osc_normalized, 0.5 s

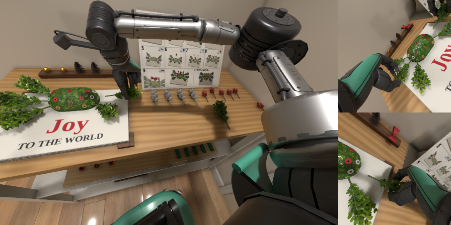R 534 -100 865, -27 2 -96, 86 -46 -24, 34, tips 15 24 124, 24 71 125, 6 75 126, -10 43 56, -22 42 51. L 594 234 921, 7 -5 -100, -76 65 -8, 22, tips 15 -28 124, 24 -65 126, 6 -65 125, -10 -40 66, -22 -39 60. Base. Head -30 36. Camera 195 -43 1160, 51 -40 -76, -48 -87 14

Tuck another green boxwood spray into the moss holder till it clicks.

[0.040, 0.088, -0.041, 0.007, 0.007, -0.010, 0.61, 0.002, -0.035, 0.011, -0.001, 0.017, 0.010, 0.001, 0.007, 0.007, 0.000, 0.000, 0.000, 0.000, 0.000, 0.000, 0.000, 0.000, 0.000, 0.000, 0.000, 0.000, 0.53, 0.000, 0.000, 0.000, 0.000, 0.000, 0.000, 0.000, 0.000, 0.000, 0.000, 0.000, 0.000, 0.000, 0.000, 0.000, 0.000, 0.000, 0.000, 0.000, 0.000]
